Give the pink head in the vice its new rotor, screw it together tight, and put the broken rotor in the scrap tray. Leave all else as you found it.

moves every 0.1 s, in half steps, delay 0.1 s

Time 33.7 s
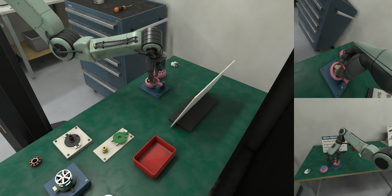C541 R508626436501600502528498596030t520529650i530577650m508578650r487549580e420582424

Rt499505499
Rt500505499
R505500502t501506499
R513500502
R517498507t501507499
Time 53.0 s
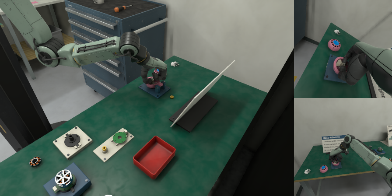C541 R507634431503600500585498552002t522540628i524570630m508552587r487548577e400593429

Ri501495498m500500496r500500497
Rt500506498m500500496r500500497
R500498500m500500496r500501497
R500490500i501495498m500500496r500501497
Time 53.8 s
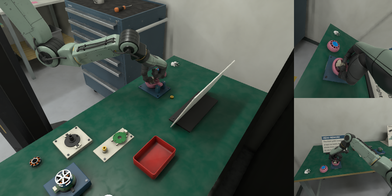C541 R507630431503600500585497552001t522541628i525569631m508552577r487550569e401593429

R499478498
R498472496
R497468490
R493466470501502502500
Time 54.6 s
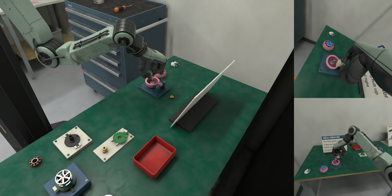C541 R504619420503600500587497549001t522541628i525569631m508554575r487552568e402592425

R478500397499508503500
R478502397498506501500
R477500395500506500500
R476498398500508500500
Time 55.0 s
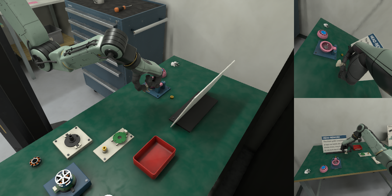C541 R499619396502600501589498545001t522541628i525569631m508554575r487552568e402591417

R476500398498508501500
R485500397498508501500
R497500398498508501500
R507500397498506501500
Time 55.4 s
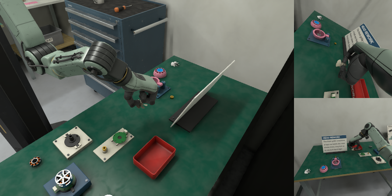C541 R494619373503600501592497539001t522541628i525569631m508554575r487552568e402588407

R519498398498506501500
R531498403498508501500
R535500412497508499500
R535504423497506499500
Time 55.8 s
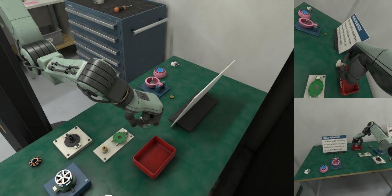C541 R497619350502600501594498534001t522541628i525569631m508554575r487552568e410578394

R532510436497506499500
R527520452497506499500
R517528468
R510526484498502496500t502505498
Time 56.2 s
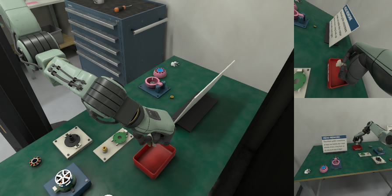C541 R504622336501600501595499530001t522541628i525569631m508554575r487552568e417567383

R503520494498502496500
R502510499497502499500
R501504502
hold
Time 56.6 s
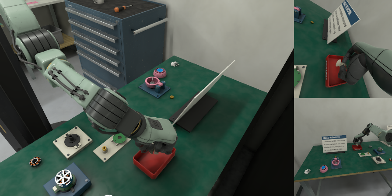C541 R505626333502600500596498529001t523541628i525569631m508554575r487552568e418565382

hold
R499516498
R496532497
R497538499
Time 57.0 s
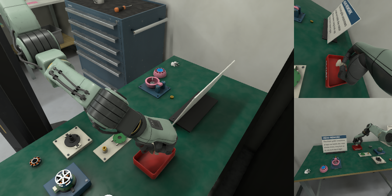C541 R505627333502600500596498529001t523541628i525569631m508554575r487552568e418566382

R500536500
R500528500
R498520501
hold
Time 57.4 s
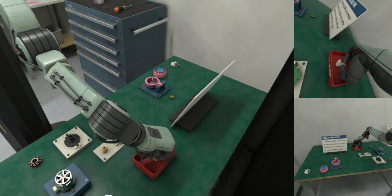C541 R505635333502600500596498529001t523541628i525569631m508554575r487552568e418565381

R501502502
hold
R500500500
hold
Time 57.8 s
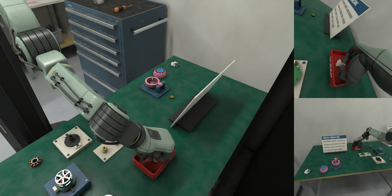C541 R505637333502600500596498529001t523541628i525569631m508554575r487552568e418565381

R500504500
R500508500
R500508500
R500508500
R500508500
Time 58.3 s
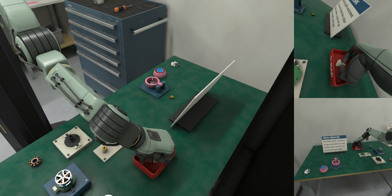C541 R505638333502600500596498529001t523541628i525569631m508554575r487552568e418564381

R500508500
R500508500
R500508500
hold
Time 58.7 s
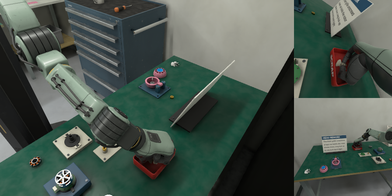C541 R505640333502600500596498529001t523541628i525569630m508554575r487552568e419563381

R498500501
hold
R500500500
hold
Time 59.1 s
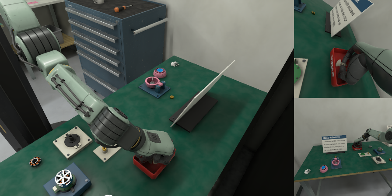C541 R505640333502600500596498529001t523541628i525569630m508554575r487552568e419564381

hold
hold
Rt500503499i500497499
Rt500500501i500499500
R500500500500498500500t500499500i500501500
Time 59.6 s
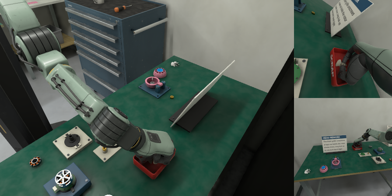C541 R505640333502600500596498529002t523541628i525569631m508554575r487552568e419564381

hold
Rt500499499i500501499
Ri500501500
R500498500500498500500t501496500i500504500
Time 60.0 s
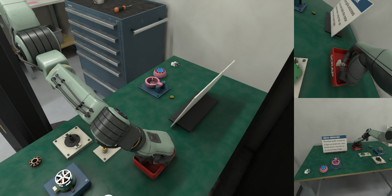C541 R505640333502600500595498530004t523539628i525571630m508554575r487552568e419563380

R498494501
R498478501t500498500i499504500m500499503r500499502
R498460501t499501500i499502500m500498508r500498506
R498440501m500498509r500499506
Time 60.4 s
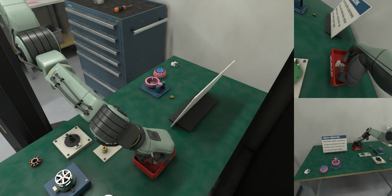C541 R505638333502600500595498531009t523536628i524575631m508554576r487551568e418564381

R497430508m500499508r500499507
R490444528m500500506r500499506
R482462548501502502500
R477474559t500500501r500499502
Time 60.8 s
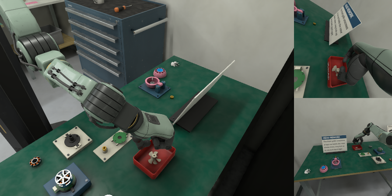C541 R503623337503600499595498530007t522537628i524576631m508552588r487549578e416569384

R471484574503502501500m500500501
R466494586503502501500
R465500593501502502500
R469502597501504502500
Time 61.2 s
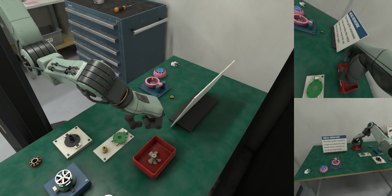C541 R496620354503600499596498528008t522537629i524576631m508552589r487548579e407581396

R479502599
R492502601503502501500
R510502601503502501500
R522502599501502502500
